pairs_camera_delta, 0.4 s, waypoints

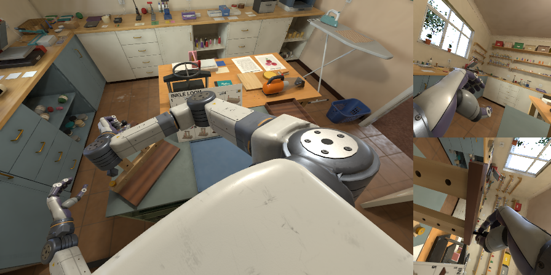R -337 -52 586, 26 -43 86, -95 -26 16, 0, tips 15 37 123, 16 56 124, 7 45 63, -10 43 57, -22 42 51. L -553 198 597, 12 -60 79, 79 54 29, 46, tips 15 -16 124, 20 -77 125, 4 -77 125, -13 -78 121, -28 -80 109. Base. Camera 1611, 0 -56 -83

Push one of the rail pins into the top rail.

R: position x=+0 y=+2 z=+4 thumb thumb_x=+1 thumb_y=+5 thumb_z=-1 index index_x=+0 index_y=-5 index_z=-1 middle middle_x=+0 middle_y=+0 middle_z=+1 ring ring_x=+0 ring_y=+0 ring_z=+0 little little_x=+0 little_y=+0 little_z=+0 | L: position x=+0 y=+0 z=+0 grip=+1 thumb thumb_x=+0 thumb_y=+0 thumb_z=+0 middle middle_x=+0 middle_y=+0 middle_z=+0 ring ring_x=+0 ring_y=+0 ring_z=+0 little little_x=+0 little_y=+0 little_z=+1 | base forward=+0 left=+0 turn_left=+0.0
